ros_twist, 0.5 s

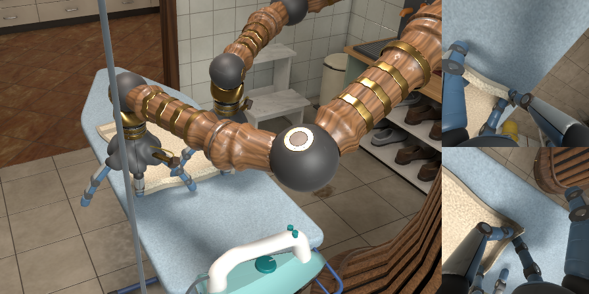R 549 255 899, 3 -4 -100, -52 85 -5, 0, tips 0 -19 176, 130 0 169, -1 0 177, -130 0 169. L 709 418 898, 2 -4 -100, -53 85 -5, 0, tips 0 -9 174, 127 0 171, 1 -29 176, -127 0 171. Camera 243 1227 1629, 26 -80 -54, -95 -31 1

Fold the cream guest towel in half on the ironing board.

right_twist: {linear: {x: 0.018, y: -0.052, z: 0.126}, angular: {x: 0.01, y: 0.01, z: 0.00}}
right_gripper: {position: 0.000}
right_thumb: {thumb_x: 0.000, thumb_y: 0.000, thumb_z: 0.000}
right_index: {index_x: -0.018, index_y: 0.000, index_z: 0.010}
right_middle: {middle_x: 0.000, middle_y: 0.000, middle_z: 0.000}
right_ring: {ring_x: 0.018, ring_y: 0.000, ring_z: 0.010}
left_twist: {linear: {x: 0.019, y: -0.051, z: 0.124}, angular: {x: 0.01, y: 0.00, z: 0.00}}
left_gripper: {position: 0.000}
left_thumb: {thumb_x: 0.000, thumb_y: 0.000, thumb_z: 0.000}
left_index: {index_x: -0.014, index_y: 0.000, index_z: 0.006}
left_middle: {middle_x: 0.000, middle_y: 0.003, middle_z: -0.002}
left_ring: {ring_x: 0.014, ring_y: 0.000, ring_z: 0.006}
